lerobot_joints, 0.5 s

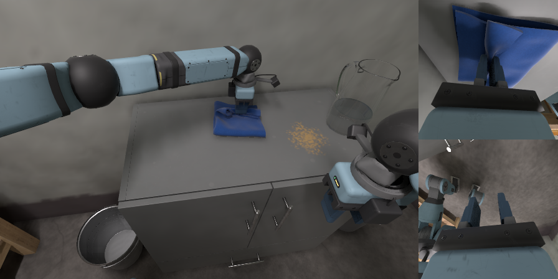R joints 73 34 -80 104 -103 94 -145, 558 -139 942, 0 0 -100, 56 -83 0, 36. L joints 71 12 -73 38 69 -83 -30, 811 204 840, 0 0 -100, -82 -58 0, 9. Torso joints 281. Camera 290 -48 1291, 55 41 -73, 60 -80 0
{"right_j1.pos": 73.2, "right_j2.pos": 33.9, "right_j3.pos": -80.5, "right_j4.pos": 104.1, "right_j5.pos": -103.4, "right_j6.pos": 93.5, "right_j7.pos": -145.4, "right_grip.pos": 39, "left_j1.pos": 70.9, "left_j2.pos": 12.1, "left_j3.pos": -72.8, "left_j4.pos": 38.5, "left_j5.pos": 68.6, "left_j6.pos": -83.2, "left_j7.pos": -29.9, "left_grip.pos": 9, "t1.pos": 281.5}

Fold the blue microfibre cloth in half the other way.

{"right_j1.pos": 73.2, "right_j2.pos": 33.9, "right_j3.pos": -80.4, "right_j4.pos": 104.1, "right_j5.pos": -103.4, "right_j6.pos": 93.5, "right_j7.pos": -145.4, "right_grip.pos": 39, "left_j1.pos": 70.9, "left_j2.pos": 12.2, "left_j3.pos": -72.8, "left_j4.pos": 38.6, "left_j5.pos": 68.6, "left_j6.pos": -83.2, "left_j7.pos": -29.9, "left_grip.pos": 54, "t1.pos": 281.4}
